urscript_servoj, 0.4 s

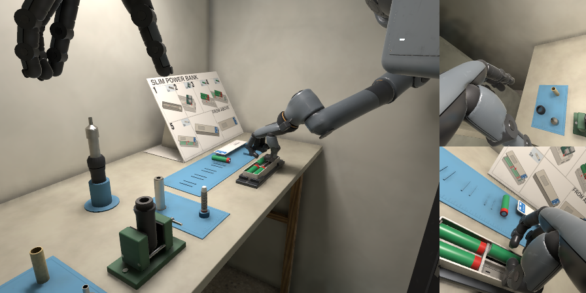R joints -50 31 -14 128 -29 -61 84, 274 -392 834, 3 -8 -100, 63 -77 8, 6, tips 17 30 108, 25 62 108, 6 44 74, -13 40 66. L joints 78 57 -60 97 -118 78 -123, 602 72 1142, 0 0 -100, -100 0 0, 96, tips 17 13 122, 29 -106 123, 6 -107 125, -18 -107 121. Torso joints 741. Base. Camera 529 403 1159, -14 -93 -33, -99 15 1
servoj([-0.8666, 0.5448, -0.2359, 2.2289, -0.5021, -1.0693, 1.4682]) # right
rq_move(239) # right
set_thumb([0.017, 0.030, 0.108]) # right
set_index([0.025, 0.062, 0.108]) # right
set_middle([0.006, 0.044, 0.074]) # right
set_ring([-0.013, 0.040, 0.066]) # right
servoj([1.3588, 0.9917, -1.0494, 1.6929, -2.0547, 1.3599, -2.1435]) # left
rq_move(0) # left
set_thumb([0.017, 0.013, 0.122]) # left
set_index([0.029, -0.106, 0.123]) # left
set_middle([0.006, -0.107, 0.125]) # left
set_ring([-0.018, -0.107, 0.121]) # left
set_torso([0.741])
set_base([0.000, 0.000, 0.0000])

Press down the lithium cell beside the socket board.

servoj([-0.9066, 0.5358, -0.2146, 2.2384, -0.5312, -1.0132, 1.5029]) # right
rq_move(255) # right
set_thumb([0.017, 0.033, 0.108]) # right
set_index([0.025, 0.056, 0.109]) # right
set_middle([0.006, 0.044, 0.075]) # right
set_ring([-0.013, 0.040, 0.067]) # right
servoj([1.3589, 0.9908, -1.0497, 1.6914, -2.0549, 1.3597, -2.1440]) # left
set_base([0.000, 0.000, 0.0001])
